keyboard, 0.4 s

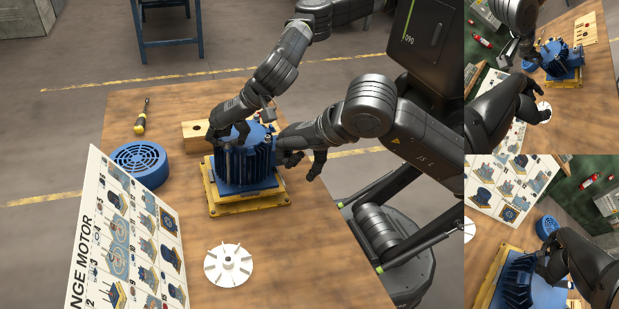R -20 521 661, 0 99 12, -100 0 2, 2, tips 17 34 106, 19 58 108, 7 45 63, -10 43 56, -22 41 51. L 125 460 508, 0 100 0, 72 0 -69, 22, tips 15 -21 124, 15 -72 125, 6 -44 74, -10 -40 66, -21 -39 59. Base. Camera 702, -1 64 77, 100 1 0

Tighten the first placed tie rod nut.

R> s1 e2 x2 L> x1
